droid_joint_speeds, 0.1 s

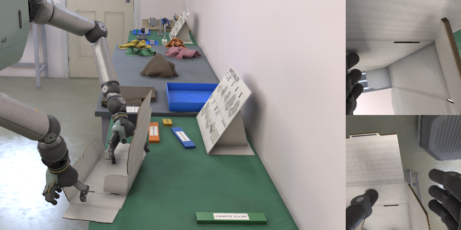R joints 69 63 -111 111 -38 -3 -51, 388 -218 37, 1 43 -90, -100 1 -1, 66, tips 0 -43 145, 23 41 147, 0 41 146, -23 41 146. L joints 59 52 -116 96 12 7 -46, 506 102 48, 40 -77 -50, 92 34 20, 111, tips 0 65 145, 23 -64 146, 0 -63 147, -23 -63 147. Torso joints 797. Base. Camera 831 -1365 758, -11 93 -35, 99 13 4

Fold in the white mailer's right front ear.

[0.06, -0.28, 0.11, -0.42, -0.10, 0.27, 0.01, 0.47, 0.000, 0.000, 0.000, 0.000, 0.000, 0.000, 0.000, 0.000, 0.000, 0.000, 0.000, 0.000, 0.00, 0.00, 0.00, 0.01, 0.00, 0.00, 0.00, 0.13, 0.000, 0.000, 0.000, 0.000, 0.000, 0.000, 0.000, 0.000, 0.000, 0.000, 0.000, 0.000, 0.000, 0.000, 0.000, 0.00]
